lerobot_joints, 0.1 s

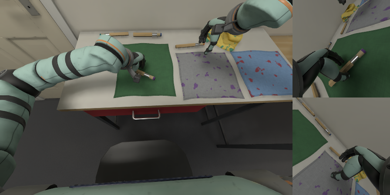R joints -24 138 42 120 -110 54 -123, 508 -238 967, 0 0 -100, 100 0 0, 45, tips 13 11 105, 18 68 105, 3 68 105. L joints 74 41 -54 122 73 -100 85, 485 5 871, 6 -3 -100, -85 53 -7, 34, tips 13 -16 104, 18 -62 105, 3 -63 105. Torso joints 155. Base. Head -3 52. Camera 190 -5 1243, 41 -4 -91, -6 -100 1
{"right_j1.pos": -23.8, "right_j2.pos": 137.9, "right_j3.pos": 42.0, "right_j4.pos": 120.2, "right_j5.pos": -110.5, "right_j6.pos": 54.0, "right_j7.pos": -123.2, "right_grip.pos": 56, "right_thumb_x.pos": 12.8, "right_thumb_y.pos": 10.6, "right_thumb_z.pos": 104.5, "right_index_x.pos": 17.7, "right_index_y.pos": 68.0, "right_index_z.pos": 105.2, "right_middle_x.pos": 3.5, "right_middle_y.pos": 68.0, "right_middle_z.pos": 105.1, "left_j1.pos": 73.6, "left_j2.pos": 40.8, "left_j3.pos": -53.6, "left_j4.pos": 122.1, "left_j5.pos": 73.0, "left_j6.pos": -99.7, "left_j7.pos": 85.5, "left_grip.pos": 42, "left_thumb_x.pos": 12.5, "left_thumb_y.pos": -16.4, "left_thumb_z.pos": 104.3, "left_index_x.pos": 17.9, "left_index_y.pos": -62.4, "left_index_z.pos": 105.1, "left_middle_x.pos": 3.5, "left_middle_y.pos": -62.9, "left_middle_z.pos": 105.3, "t1.pos": 155.3, "forward.pos": 0.0, "left.pos": 0.0, "turn_left.pos": 0.0, "pan.pos": -3.3, "tilt.pos": 51.7}

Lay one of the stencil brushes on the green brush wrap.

{"right_j1.pos": -23.8, "right_j2.pos": 137.9, "right_j3.pos": 42.0, "right_j4.pos": 120.2, "right_j5.pos": -110.5, "right_j6.pos": 54.0, "right_j7.pos": -123.2, "right_grip.pos": 56, "right_thumb_x.pos": 12.2, "right_thumb_y.pos": 10.3, "right_thumb_z.pos": 104.4, "right_index_x.pos": 17.7, "right_index_y.pos": 68.1, "right_index_z.pos": 105.2, "right_middle_x.pos": 3.5, "right_middle_y.pos": 67.7, "right_middle_z.pos": 104.8, "left_j1.pos": 73.1, "left_j2.pos": 40.8, "left_j3.pos": -53.8, "left_j4.pos": 122.2, "left_j5.pos": 72.2, "left_j6.pos": -99.4, "left_j7.pos": 85.5, "left_grip.pos": 42, "left_thumb_x.pos": 12.7, "left_thumb_y.pos": -16.4, "left_thumb_z.pos": 104.2, "left_index_x.pos": 17.9, "left_index_y.pos": -62.5, "left_index_z.pos": 105.1, "left_middle_x.pos": 3.5, "left_middle_y.pos": -63.0, "left_middle_z.pos": 105.2, "t1.pos": 155.4, "forward.pos": -0.1, "left.pos": 0.1, "turn_left.pos": 0.0, "pan.pos": -3.3, "tilt.pos": 51.7}
